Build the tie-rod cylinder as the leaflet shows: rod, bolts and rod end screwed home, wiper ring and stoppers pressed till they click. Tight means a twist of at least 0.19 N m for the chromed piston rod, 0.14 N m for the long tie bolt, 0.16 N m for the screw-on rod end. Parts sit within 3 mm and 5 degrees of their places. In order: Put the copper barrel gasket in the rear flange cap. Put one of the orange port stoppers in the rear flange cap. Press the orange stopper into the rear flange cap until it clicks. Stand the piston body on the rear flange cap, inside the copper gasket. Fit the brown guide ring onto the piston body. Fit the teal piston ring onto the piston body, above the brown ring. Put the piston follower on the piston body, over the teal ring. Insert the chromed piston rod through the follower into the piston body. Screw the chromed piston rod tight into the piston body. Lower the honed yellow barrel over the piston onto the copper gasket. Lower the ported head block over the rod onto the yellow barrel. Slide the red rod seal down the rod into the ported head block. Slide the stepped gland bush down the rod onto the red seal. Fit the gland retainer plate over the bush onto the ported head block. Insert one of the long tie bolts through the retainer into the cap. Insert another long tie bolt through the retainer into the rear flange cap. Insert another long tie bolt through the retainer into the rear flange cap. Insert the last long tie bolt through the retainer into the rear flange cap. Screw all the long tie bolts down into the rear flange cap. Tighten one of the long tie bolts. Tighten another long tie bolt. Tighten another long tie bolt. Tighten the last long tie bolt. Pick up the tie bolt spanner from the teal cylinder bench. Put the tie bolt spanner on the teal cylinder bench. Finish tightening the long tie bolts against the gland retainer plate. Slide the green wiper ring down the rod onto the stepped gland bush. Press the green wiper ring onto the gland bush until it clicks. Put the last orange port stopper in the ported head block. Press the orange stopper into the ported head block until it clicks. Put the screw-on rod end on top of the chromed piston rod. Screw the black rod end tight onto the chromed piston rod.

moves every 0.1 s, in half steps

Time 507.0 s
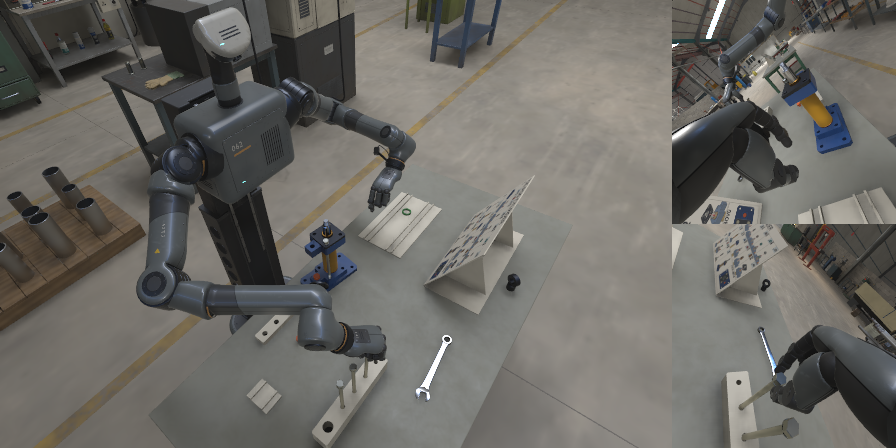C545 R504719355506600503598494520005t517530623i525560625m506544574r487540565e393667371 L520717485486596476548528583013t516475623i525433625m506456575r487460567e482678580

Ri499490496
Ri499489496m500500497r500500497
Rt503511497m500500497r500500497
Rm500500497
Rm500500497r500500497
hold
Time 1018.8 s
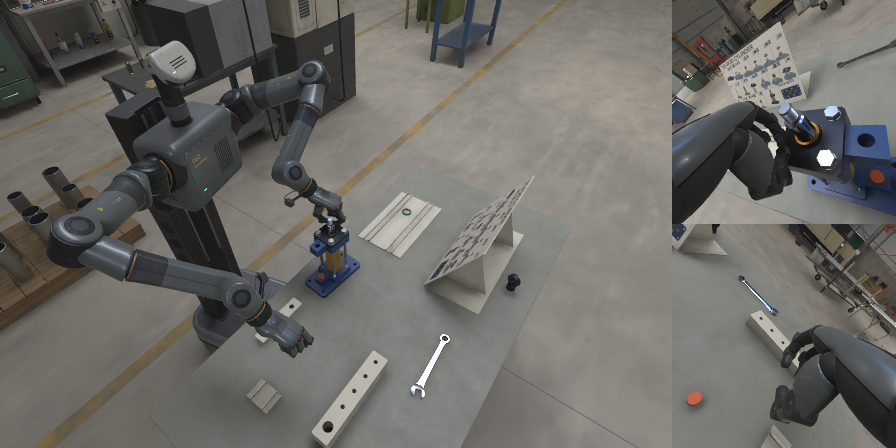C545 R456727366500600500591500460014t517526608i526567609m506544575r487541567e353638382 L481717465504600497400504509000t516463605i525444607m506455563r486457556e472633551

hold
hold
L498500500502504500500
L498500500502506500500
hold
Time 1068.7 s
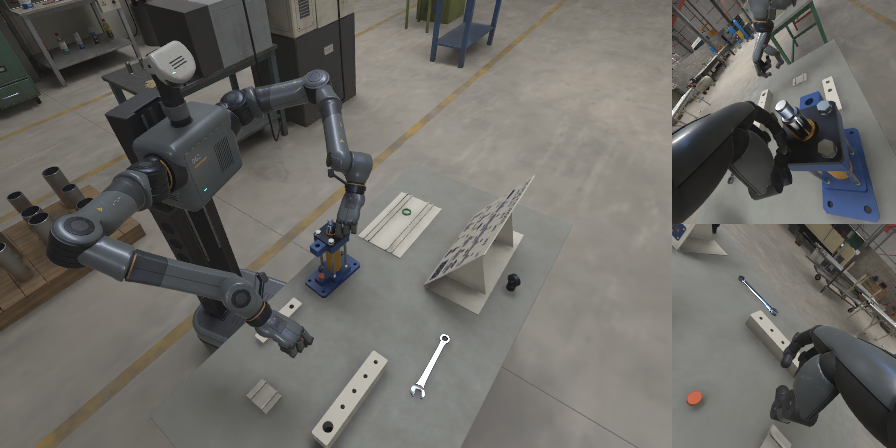C545 R456727366500600500591500460014t517526608i526567609m506544575r487541567e353638382 L492716454496600496527505596000t516463605i525443607m506455564r486457556e474644559

hold
hold
L498502502499504496500
L498502502499506496500
hold
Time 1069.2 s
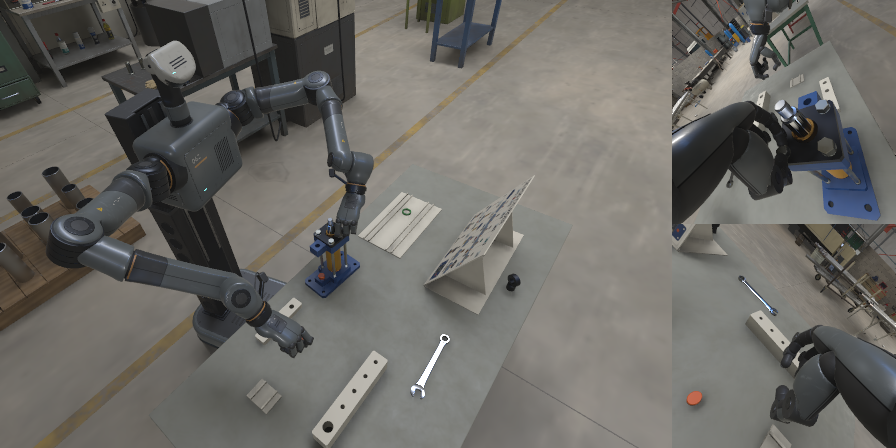C545 R456727366500600500591500460014t517526608i526567609m506544575r487541567e353638382 L492716454496600496530505595000t516463605i525443607m506455564r486457556e474644558

hold
L499502504497504496500
L499502504497506496500
L498502502500508498500
hold
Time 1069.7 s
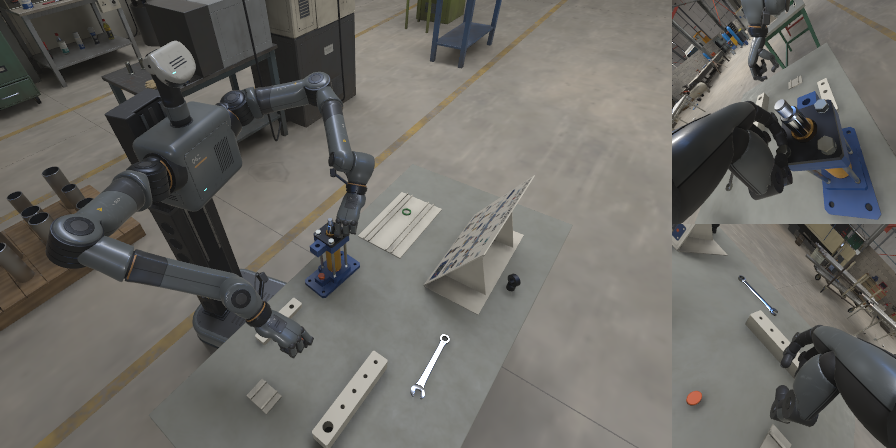C545 R456727366500600500591500460014t517526608i526567609m506544575r487541567e353638382 L492716454496600496533505594000t516463605i525443607m506455564r486457556e474645558

hold
L497502505497506496500
hold
L496502503499506496500
hold
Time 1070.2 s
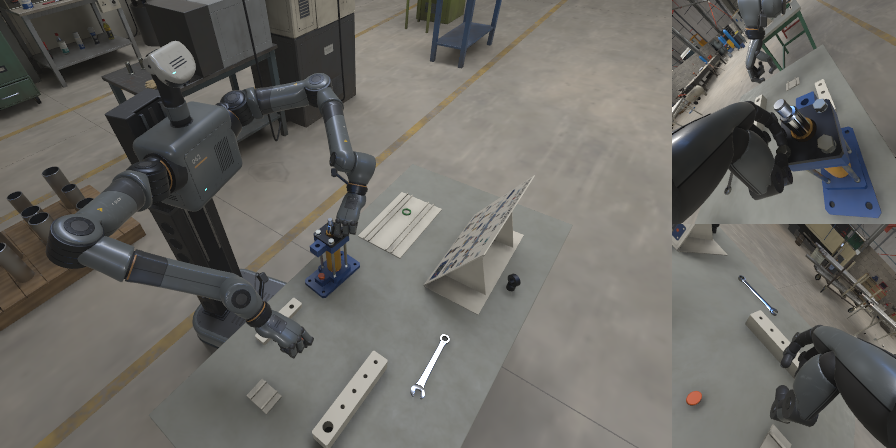C545 R456727366500600500591500460014t517526608i526567609m506544575r487541567e353638382 L492716454496600496535505594000t517463605i525443607m506455564r486457556e475646557

hold
L497502505498504498500
L497502505498508498500
hold
hold
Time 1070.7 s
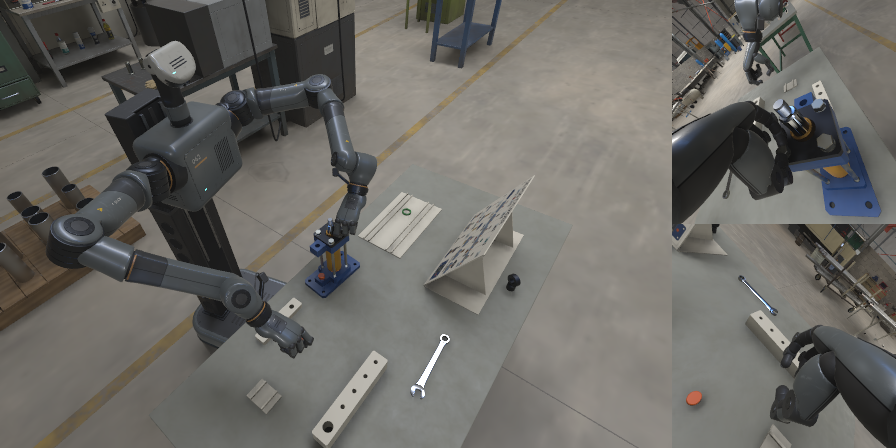C545 R456727366500600500591500460014t517526608i526567609m506544575r487541567e353638382 L491716454496600496538505592000t517463605i525443607m506455564r486457556e475647557

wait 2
L498502502497504496500t503484493i498517491
L498502502497506496500
hold
Li499517490
L499504504
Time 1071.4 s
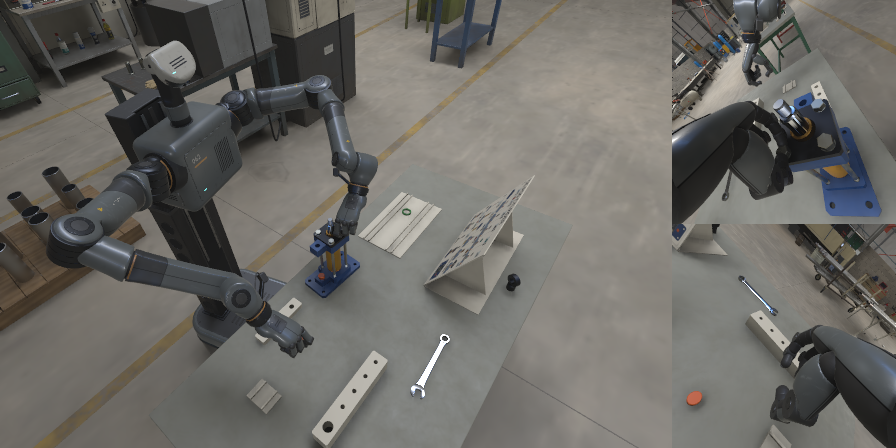C545 R456727366500600500591500460014t517526608i526567609m506544575r487541567e353638382 L491716454495600496539505592000t517463605i525443607m506455564r486457556e475647556

Le499494504
hold
Lt503484492
hold
L497504505499504496500
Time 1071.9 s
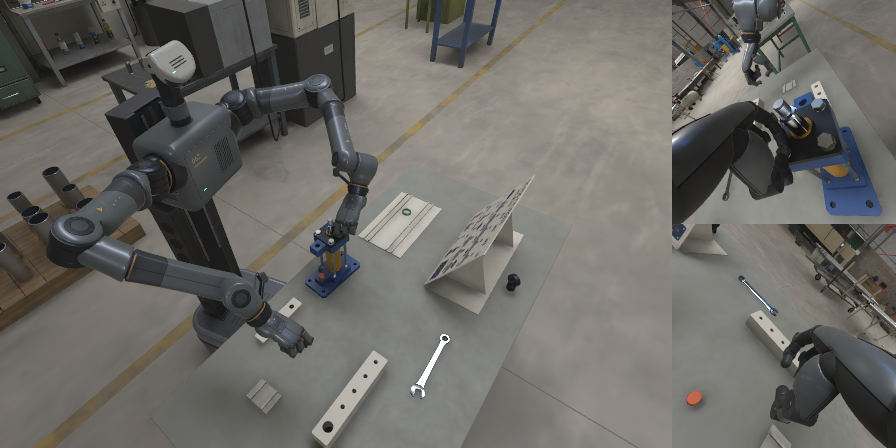C545 R456727366500600500591500460014t517526608i526567609m506544575r487541567e353638382 L492716454496600497539505592000t517463605i525443607m506455564r486457556e475646556

L497504505499508496500
hold
hold
L499502504497506496500
L499502504497508496500
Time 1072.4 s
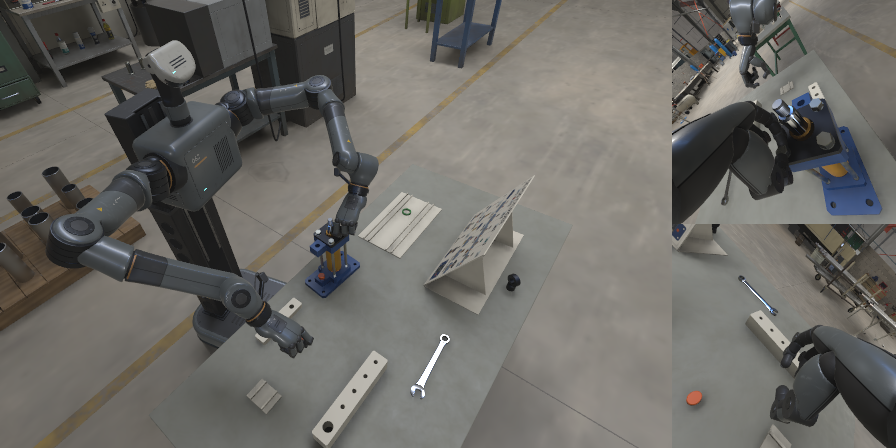C545 R456727366500600500591500460014t517526608i526567609m506544575r487541567e353638382 L491716454496600496543505590000t517463605i525443607m506455564r486457556e475647556

hold
hold
hold
hold
hold
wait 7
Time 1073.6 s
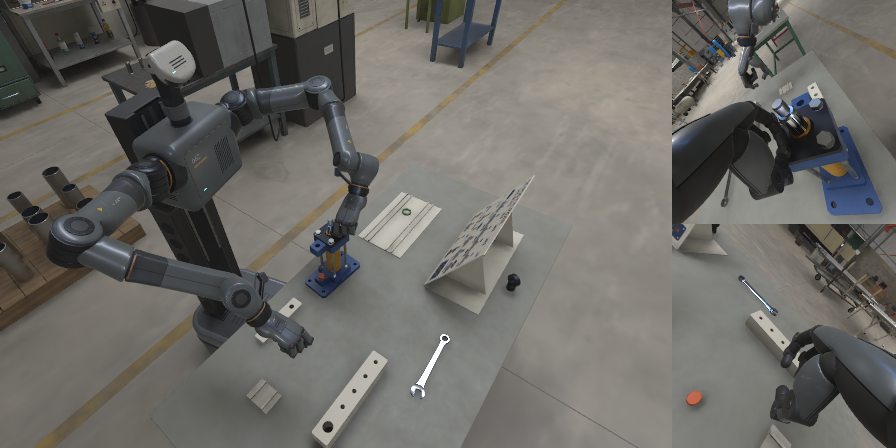C545 R456727366500600500591500460014t517526608i526567609m506544575r487541567e353638382 L491716454496600497543505590000t517463605i525443607m506455564r486457556e475647556

hold
hold
hold
hold
hold
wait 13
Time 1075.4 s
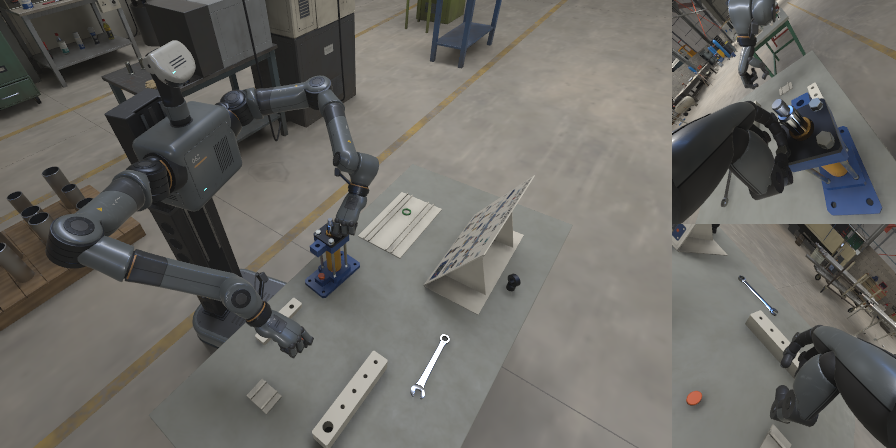C545 R456727366500600500591500460014t517526608i526567609m506544575r487541567e353638382 L491716454496600496543505590000t517463605i525443607m506455564r486457556e475647556

hold
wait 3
L498502502498498498500t502492497i499509496m500500503r500501502
L500500502498492498500t500501501i500500501m500501505r500502504
L501496504497490496500t500505502i500496502m500500506r500501505
L501492504497492496500t500507502i500494501m500501505r500501505
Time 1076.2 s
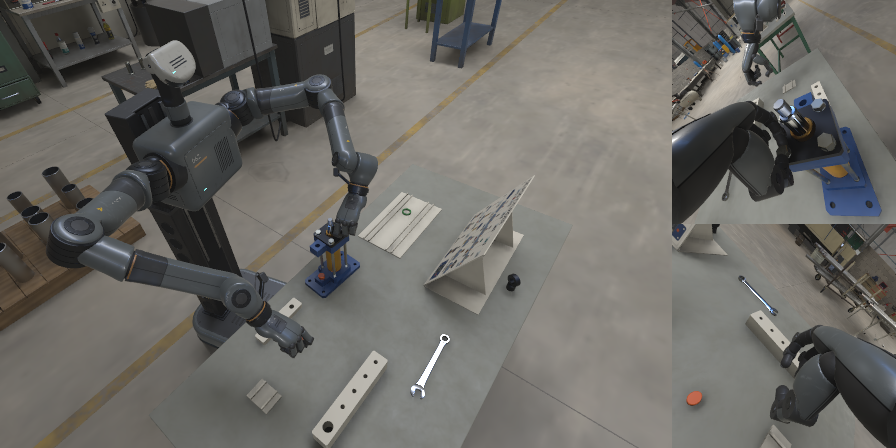C545 R456727366500600500591500460014t517526608i526567609m506544575r487541567e353638382 L492716454496600496538505592001t517466605i525440608m506456568r487459560e475646557

L498486502497492496500i500495501m500500504r500501504
L498482502497490496500m500500503r500501503
L500482502500488498500m500500503r500500503
L500482500500484500500
L498488500500484500500m500500502r500500502
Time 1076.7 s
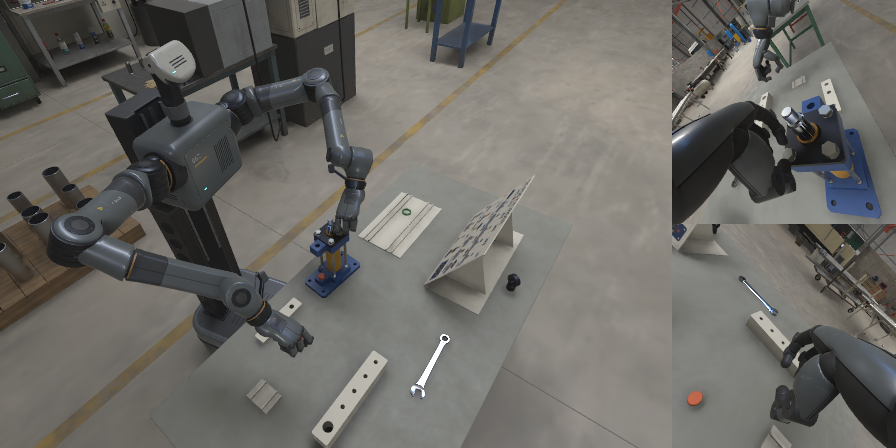C545 R456727366500600500591500460014t517526608i526567609m506544575r487541567e353638382 L492712454498600496528505596009t517471607i526436609m506456573r487459565e474642560

L496494503500486500500e494476509
L497496507498484500500t500501501
L497498507498482500500
L497498507500478500500
L497498507500476500500
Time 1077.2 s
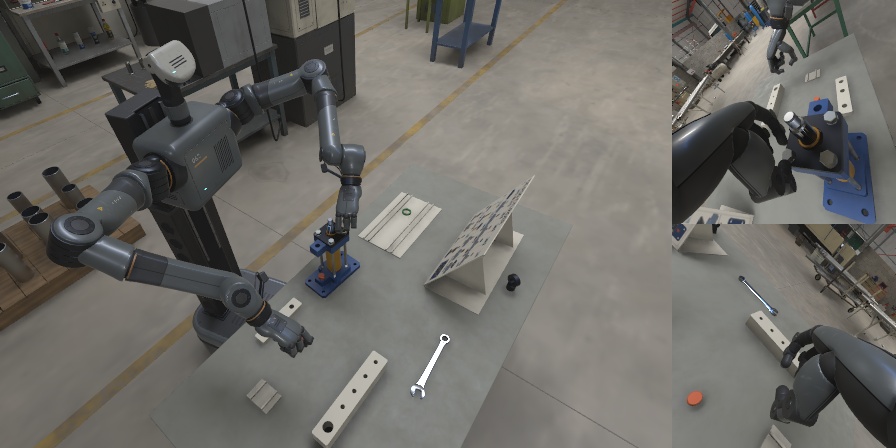C545 R456727366500600500591500460014t517526608i526567609m506544575r487541567e353638382 L491711456498600495511505599010t517472608i526436609m506456575r487460566e472635562

L495498507500476500500e486458501
L495498507500474500500
L495498507500470500500
L494498509500470500500
L492498510500470500500e489476504
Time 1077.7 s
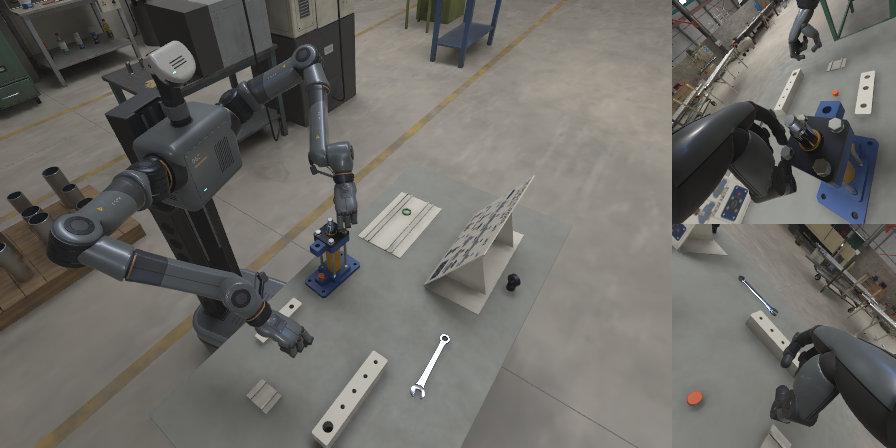C545 R456727366500600500591500460014t517526608i526567609m506544575r487541567e353638382 L490711457499600495488505599010t517472608i526436609m506456575r487460566e467623561

L492500510500466500500e503512524
L494500509500464500500
L496500509498464500500
L496500509498464500500
L493500507500464502500
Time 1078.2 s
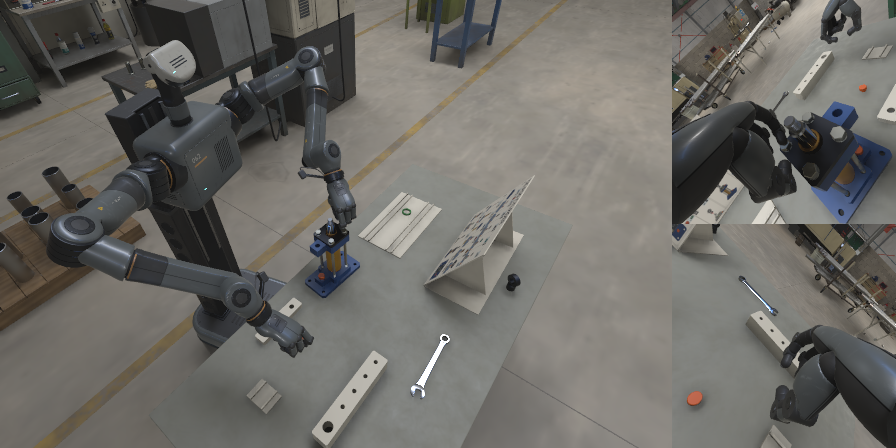C545 R456727366500600500591500460014t517526608i526567609m506544575r487541567e353638382 L488711460501600495454505589010t517472608i526436609m506456575r487460566e468628568

L491498508500464502500
L491500508500464500500
L491500508500464498500
L491500506500464500500e503500485
L491502506500464500500e502496481
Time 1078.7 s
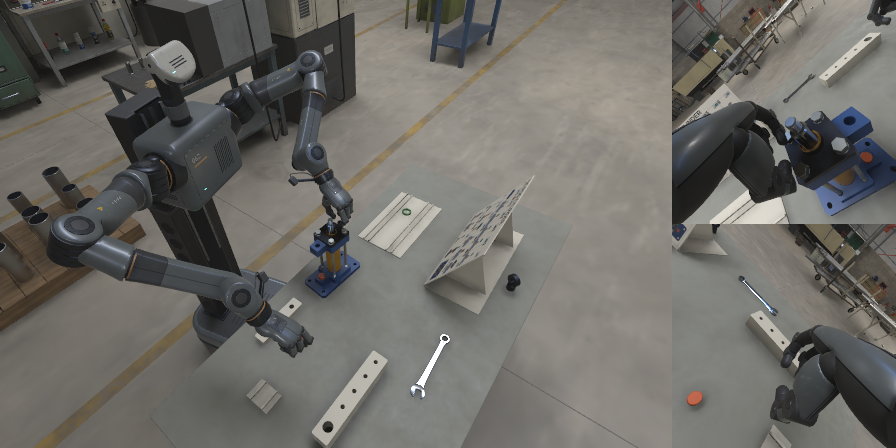C545 R456727366500600500591500460014t517526608i526567609m506544575r487541567e353638382 L486711462502600496427505568010t517472608i526436609m506456575r487460566e469631567

L491502506500466500500e502496479
L491502506500466500500
L491500506500466500500
L491502506500468500500
L491502506502470502500
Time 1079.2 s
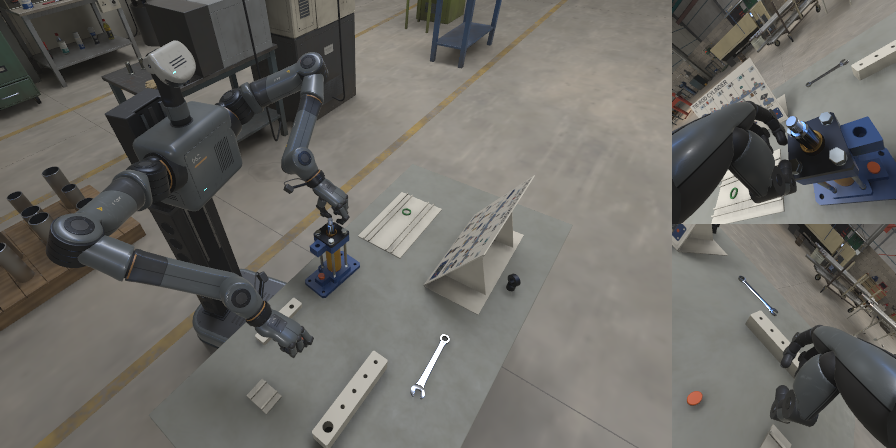C545 R456727366500600500591500460014t517526608i526567609m506544575r487541567e353638382 L484711464504600496409505541010t517472608i526436609m506456575r487460566e470631561

L491502504502472502500
L493502503500472500500
L493502503500474500500e501496471
L493502503500476500500e499494474
L493502503500478500500
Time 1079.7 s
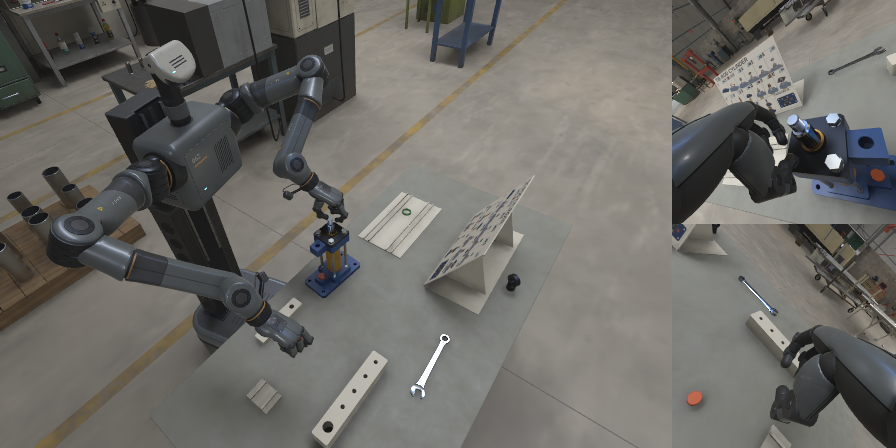C545 R456727366500600500591500460014t517526608i526567609m506544575r487541567e353638382 L482711465504600497402504518010t517472608i526436609m506456575r487460566e471630554

L493502503500480500500
L494500501502482500500
L496502501502486500500
hold
L500500500500498500500
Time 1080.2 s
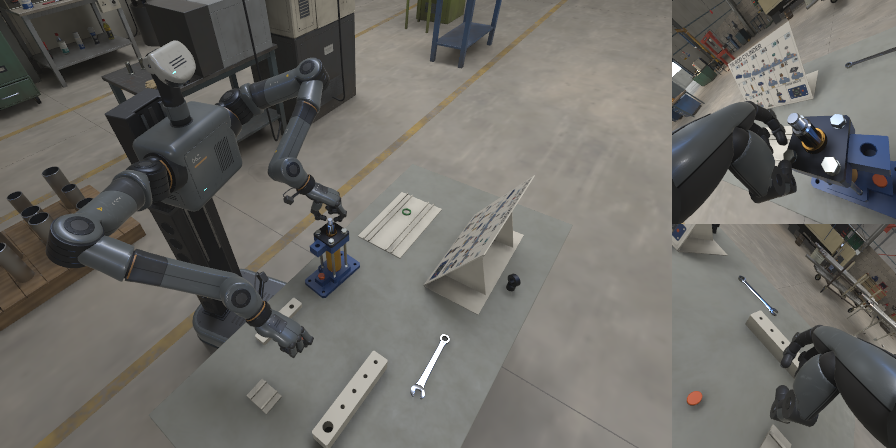C545 R456727366500600500591500460014t517526608i526567609m506544575r487541567e353638382 L480712465504600499400504502010t517472608i526436609m506456575r487460566e471630550

hold
hold
L500504502
L500508502500500502500
L500512502
L500512500
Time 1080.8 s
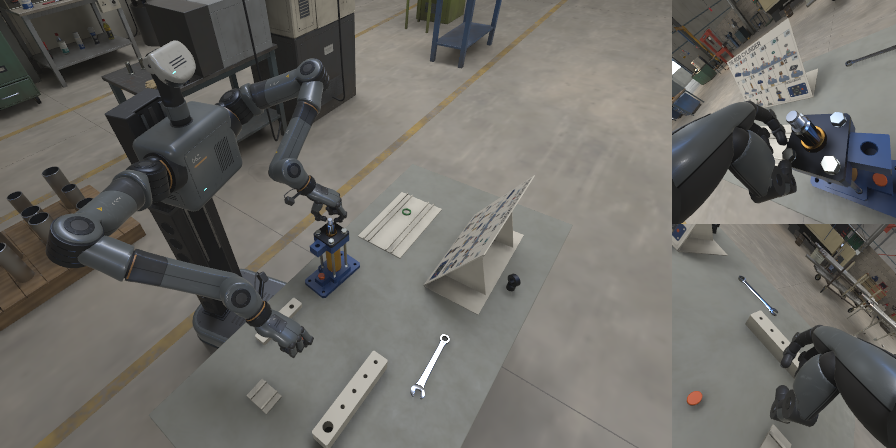C545 R456727366500600500591500460014t517526608i526567609m506544575r487541567e353638382 L480714466504600499400504502010t517472608i526436609m506456575r487460566e471631550

L500510500
L500508500
L498506500
L498504500
hold
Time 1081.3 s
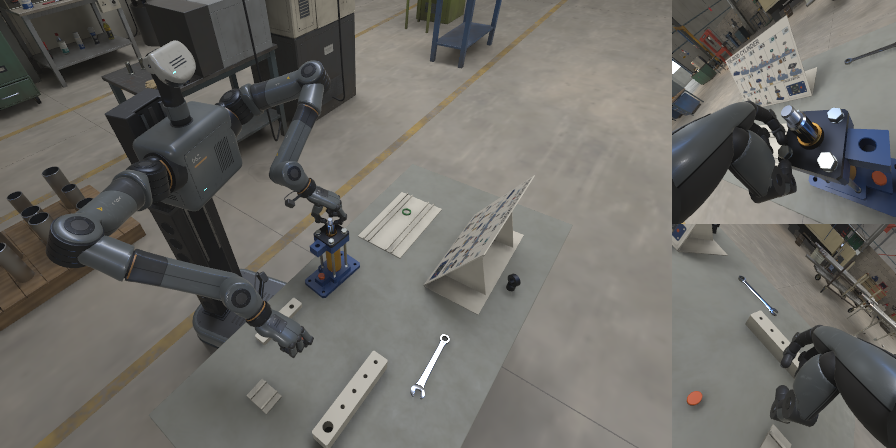C545 R456727366500600500591500460014t517526608i526567609m506544575r487541567e353638382 L480716466504600499400504502010t517472608i526436609m506456575r487460566e472633549

hold
L500500500
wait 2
L500500502t501495500i500505500
hold
L500502502500500498500t500496500
L498504502i500505500
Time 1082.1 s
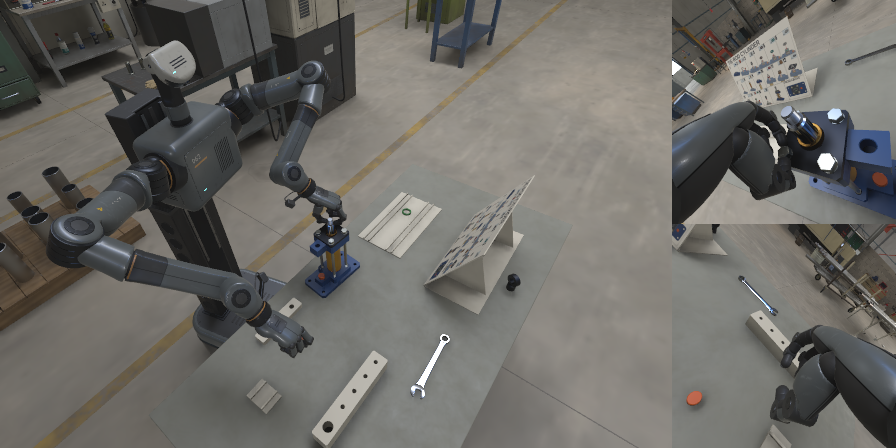C545 R456727366500600500591500460014t517526608i526567609m506544575r487541567e353638382 L481716466504600498400504502004t517468608i525439609m506456575r487460566e472633549

L498508502i500505500
Lt500498500
L497508505t501501500i500501500
Lt501496498i499505497m500500499r500500499
Lt502492497i499509496m500500497r500500497
Lt502489495i499512494
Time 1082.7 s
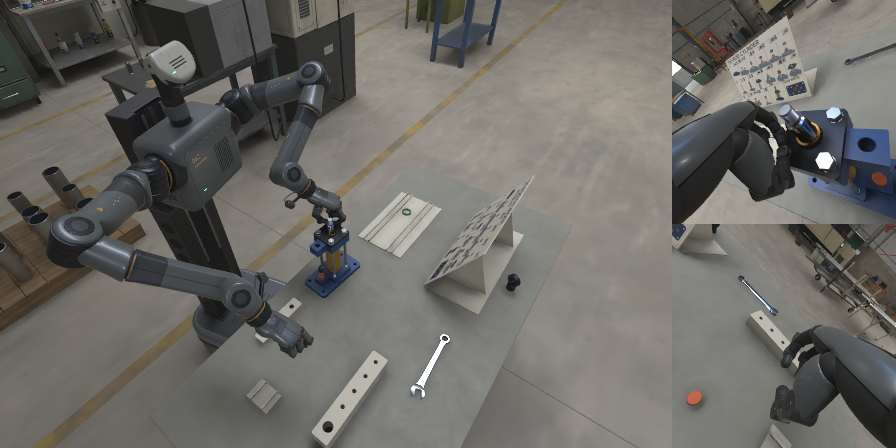C545 R456727366500600500591500460014t517526608i526567609m506544575r487541567e353638382 L481716465504600498400504502002t517467606i525441608m506456573r487460565e472633549

Lt502491497i499510496m500500497r500500497
L499504504m500500497r500500497
Lm500500497
Lm500500497r500500497
Lt501494498i499508497m500500497r500500497
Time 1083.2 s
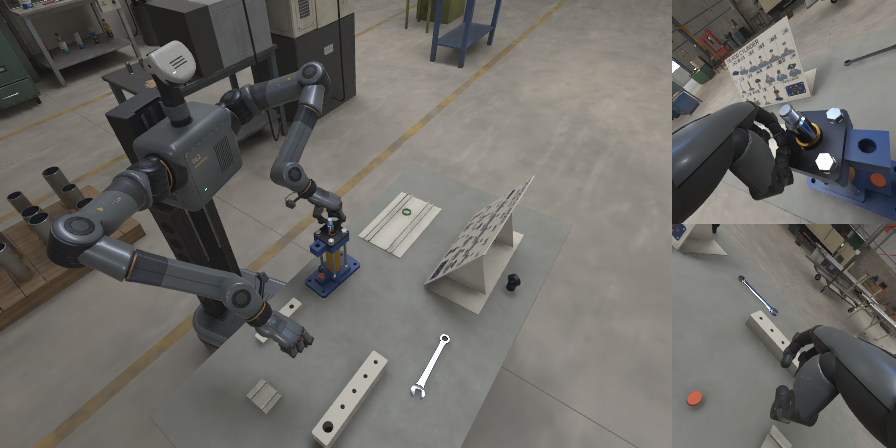C545 R456727366500600500591500460014t517526608i526567609m506544575r487541567e353638382 L481717465504600497400504502000t517463605i525443607m506456568r487460560e472633550

Lm500500497
Lm500500497r500499498
Lt501503503i500498502m500500506r500500505
L497502505504502499500t501499501i500502500m500500508r500500507
Lt502495499i500506498m500500504r500500504
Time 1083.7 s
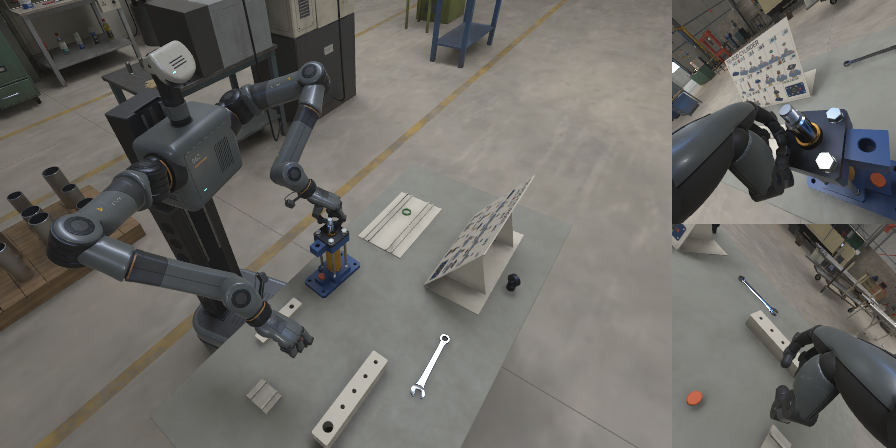C545 R456727366500600500591500460014t517526608i526567609m506544575r487541567e353638382 L481716465504600497400504502000t517465605i525441607m506456572r487460564e472633550

L499504504504502499500t502490498i499511496m500500497r500499498
L499502504504504499500m500500497r500500497
Lm500500497r500500497
L497502505504504499500m500500497r500500497
Lt502493498
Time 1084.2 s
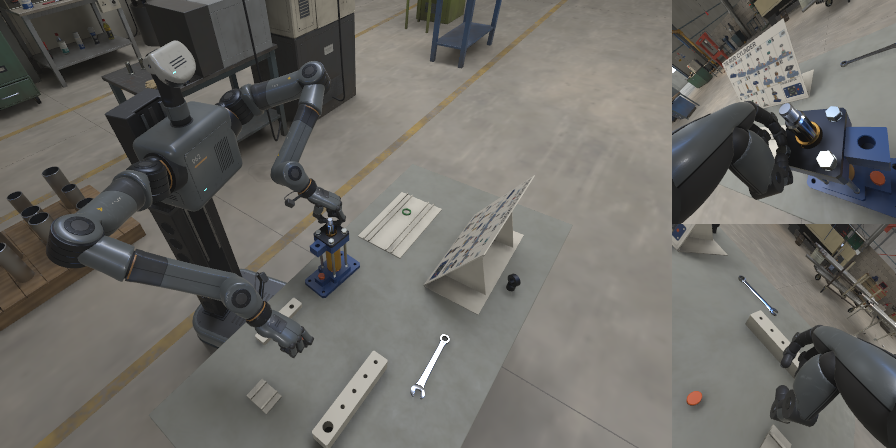C545 R456727366500600500591500460014t517526608i526567609m506544575r487541567e353638382 L481717465504600497400504505000t517463605i525443607m506456568r487459560e472633551

Lm500500497r500499497
Lm500500497
Lm500499498
Lr500499499
Lm500499499
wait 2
L498502502504502499500t503487495i499514493
L498502502504506499500t503486494i499515492
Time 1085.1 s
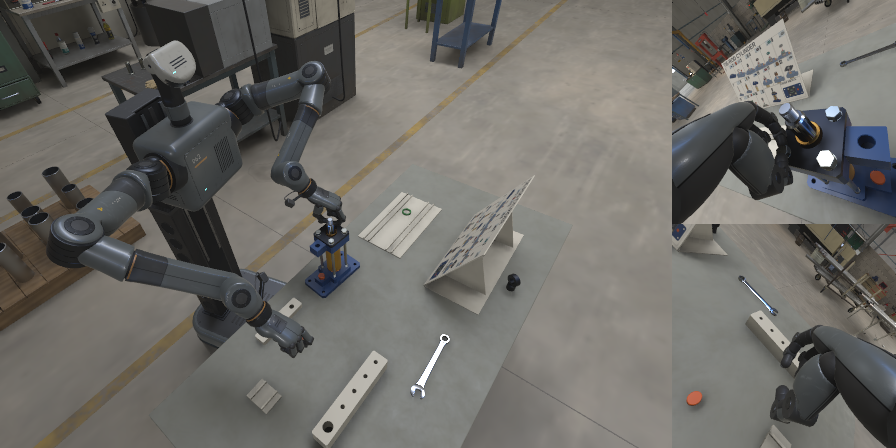C545 R456727366500600500591500460014t517526608i526567609m506544575r487541567e353638382 L481717465504600497400504506000t517463605i525443607m506455563r486457557e472633551

hold
hold
L499502504504504499500
L499502504504508499500e498492500
hold
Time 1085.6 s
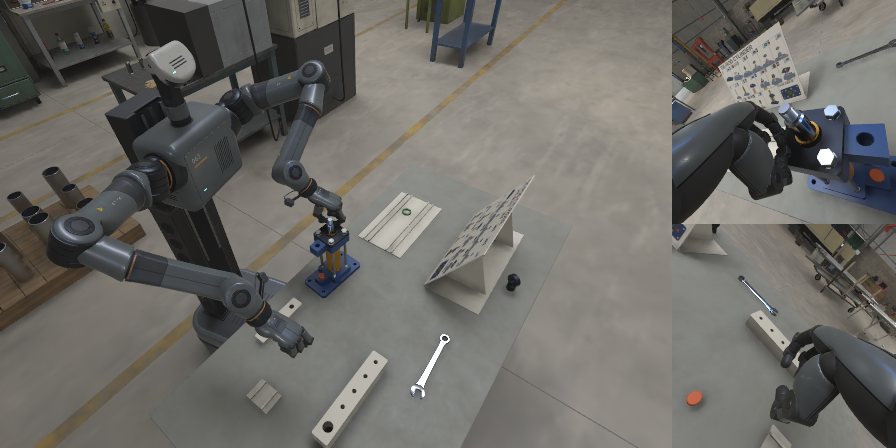C545 R456727366500600500591500460014t517526608i526567609m506544575r487541567e353638382 L481717465504600497401504510000t516463605i525444607m506455563r486457557e472633552

hold
hold
L498502502502504500500
L498502502502508498500
hold
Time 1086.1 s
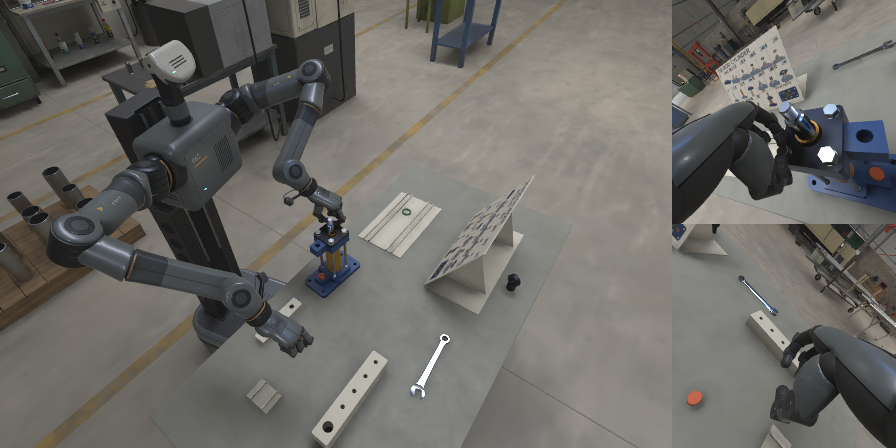C545 R456727366500600500591500460014t517526608i526567609m506544575r487541567e353638382 L481717466504600497401505513000t516463605i525443607m506455563r486457557e472632552

hold
L498502500502504500500
L498502500502506500500
L498502500502506500500
hold
